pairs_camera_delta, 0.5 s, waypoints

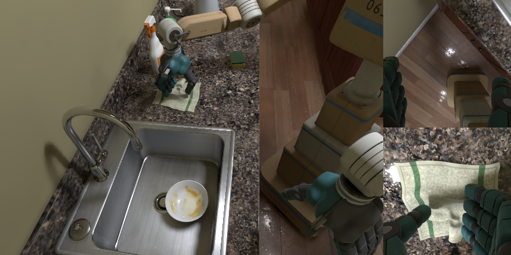R -56 -174 1102, 7 63 77, -94 -22 27, 57, tips 0 -43 180, 43 40 183, 14 40 183, -14 40 183, -43 40 183. L 300 224 582, 8 64 77, -58 -60 56, 156, tips 0 97 180, 43 -93 183, 14 -93 183, -14 -93 183, -43 -93 183. Camera 1650, -8 -64 -77

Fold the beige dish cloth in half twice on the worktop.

R: position x=+1 y=+4 z=+8 rotation rx=+0.0 ry=-0.5 rz=+0.1 grip=+1 thumb thumb_x=+0 thumb_y=+0 thumb_z=+0 index index_x=+0 index_y=+0 index_z=+0 middle middle_x=+0 middle_y=+0 middle_z=+0 ring ring_x=+0 ring_y=+0 ring_z=+0 little little_x=+0 little_y=+0 little_z=+0 | L: position x=+0 y=+0 z=+0 rotation rx=+0.0 ry=-0.1 rz=+0.0
